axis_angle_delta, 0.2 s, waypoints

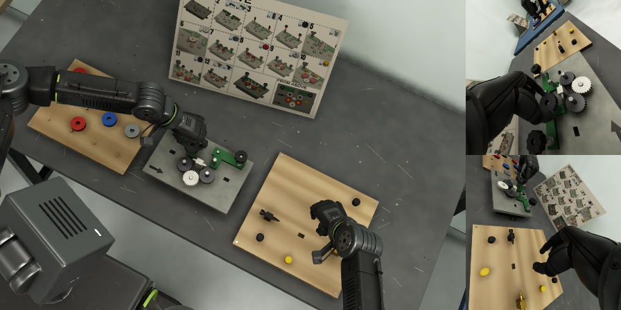R 449 -363 147, 0 0 -100, 71 70 0, 11, tips 13 23 104, 13 56 106, 5 36 63, -8 34 55, -18 33 50. L 500 -12 98, 1 -3 -100, -31 95 -3, 20, tips 13 -17 104, 13 -62 105, 5 -38 53, -9 -36 47, -19 -35 43. Base. Camera 34 -251 1396, 35 10 -93, 46 -89 8

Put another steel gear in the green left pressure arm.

right position: 0.0 0.0 0.0; gripper: 1.1; thumb: 0.0 0.0 0.0; index: 0.0 0.0 0.0; middle: -0.1 0.1 0.0; ring: 0.0 0.0 0.0; little: 0.0 0.0 0.0
left position: -0.1 0.1 -0.1; gripper: 0.5; thumb: 0.1 -1.3 -0.2; index: 0.1 1.3 -0.3; middle: 0.0 0.0 0.1; ring: 0.0 0.0 0.0; little: 0.0 0.0 0.0
base: 0.0 0.0 0.0
